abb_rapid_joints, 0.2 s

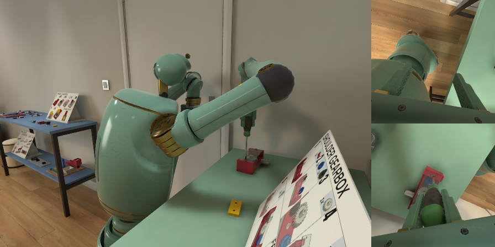R joints 144 35 -96 108 -98 118 -45, 467 -134 213, 0 -1 -100, -98 22 0, 29. L joints 140 23 -84 135 154 -100 1, 304 61 154, 0 0 -100, 63 -78 0, 75. Torso joints 149. Base. Camera -3 -829 399, 28 93 -22, 96 -30 -2
T_ROB_R: MoveAbsJ [144.0,34.9,-96.0,107.5,-98.1,118.0,-44.8], vmax, fine, tool0;
T_ROB_R: g_MoveTo 29.1;
T_ROB_L: MoveAbsJ [140.0,23.1,-83.6,134.9,154.4,-99.6,1.0], vmax, fine, tool0;
T_ROB_L: g_MoveTo 75.1;
Set_torso [148.7];
Set_base [0.0,0.0,0.0];

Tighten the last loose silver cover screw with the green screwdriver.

T_ROB_R: MoveAbsJ [141.7,35.3,-94.7,108.2,-99.3,118.5,-14.3], vmax, fine, tool0;
T_ROB_R: g_MoveTo 20.1;
T_ROB_L: MoveAbsJ [140.1,23.0,-83.6,134.6,154.6,-99.8,0.9], vmax, fine, tool0;
